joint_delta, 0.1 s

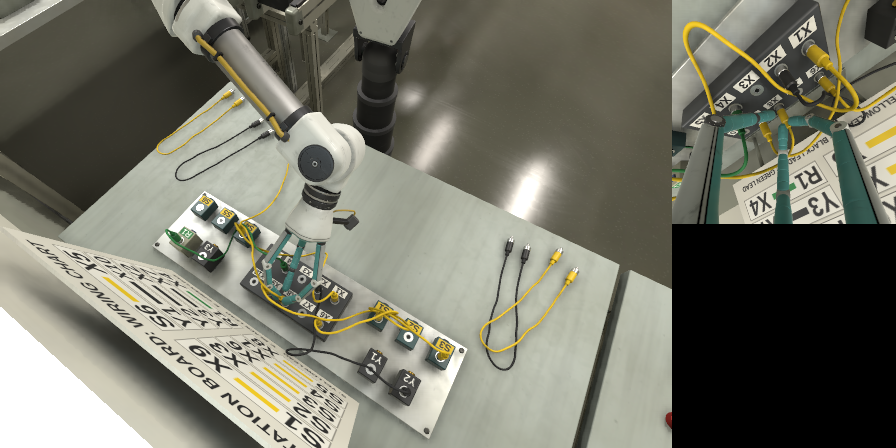R joints 105 2 -120 82 -117 64 -102, 673 87 76, 65 -7 -76, 74 31 60, 16, tips 0 -22 199, 6 10 200, -9 3 200. Torso joints 385. Base. Camera 772 259 688, -40 -22 -89, -45 89 -2

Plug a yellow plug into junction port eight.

R503502502499503501495499t500501500i495499499m501503501 B500500500
